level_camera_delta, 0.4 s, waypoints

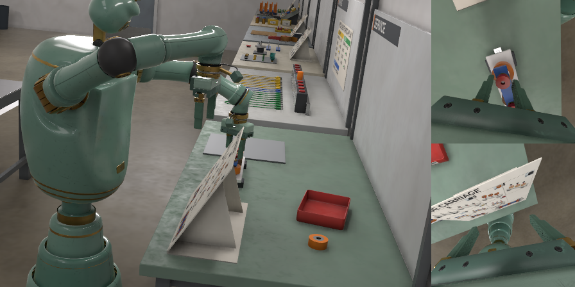R 7 419 1571, 0 100 0, -26 0 -97, 110. L 127 657 2024, 0 100 0, -81 0 59, 39. Base. Camera 769, 3 30 96, 100 -9 0

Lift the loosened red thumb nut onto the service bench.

R500500500 L499501499500602500500 B500500500
